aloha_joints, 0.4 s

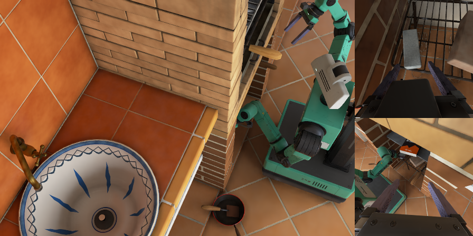R joints -35 81 91 109 -57 107 -4, 295 -276 637, 46 46 -76, 59 -80 -13, 80. L joints 6 -4 -30 113 -26 -92 38, 492 124 282, 57 15 -81, 26 -96 0, 78. Torso joints 149. Camera 168 1006 2136, 26 -40 -88, -91 -41 -8
[0.100, -0.075, -0.517, 1.974, -0.446, -1.610, 0.655, 0.98, -0.603, 1.419, 1.591, 1.897, -0.991, 1.872, -0.073, 1.00, 0.149]

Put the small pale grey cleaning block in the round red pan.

[0.135, -0.072, -0.489, 1.922, -0.419, -1.579, 0.649, 0.98, -0.603, 1.419, 1.591, 1.897, -0.991, 1.872, -0.073, 1.00, 0.149]
